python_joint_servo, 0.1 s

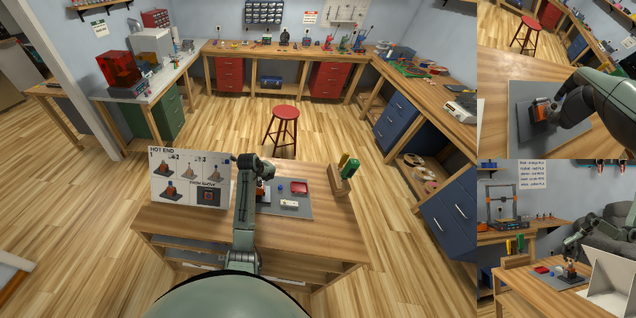R joints 15 23 96 -23 -89 36, 657 -221 138, 1 1 -100, 55 -84 0, 18, tips 20 30 149, 20 82 150, 8 52 89, -13 48 80. Torso joints 723. Base. Camera 110 -14 865, 69 -12 -71, -17 -98 0
arm.servo_j([0.262, 0.393, 1.681, -0.400, -1.560, 0.628])
arm.gripper.move(0.018)
arm.move_thumb(0.020, 0.030, 0.149)
arm.move_index(0.020, 0.082, 0.150)
arm.move_middle(0.008, 0.052, 0.089)
arm.move_ring(-0.013, 0.048, 0.080)
torso.move(0.723)
base.move(0.000, 0.000, 0.000)

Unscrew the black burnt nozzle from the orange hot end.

arm.servo_j([0.220, 0.433, 1.615, -0.521, -1.640, 0.830])
arm.gripper.move(0.012)
arm.move_thumb(0.019, 0.034, 0.148)
arm.move_index(0.020, 0.080, 0.150)
